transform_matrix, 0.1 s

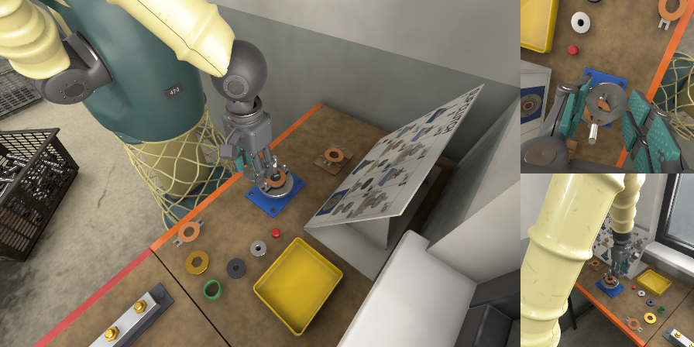R 600 -48 169, 0 0 -100, -100 -3 0, 49. Base. Camera 874 -261 588, -47 40 -79, 71 70 -7
matrix: 0.030 -1.000 0.002 0.600 -1.000 -0.030 0.001 -0.048 0.000 -0.002 -1.000 0.169; gripper: 0.049
base: 0.000 0.000 0.000

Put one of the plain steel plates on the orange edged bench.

matrix: 0.031 -1.000 0.001 0.603 -1.000 -0.031 -0.006 -0.085 0.006 -0.001 -1.000 0.149; gripper: 0.044
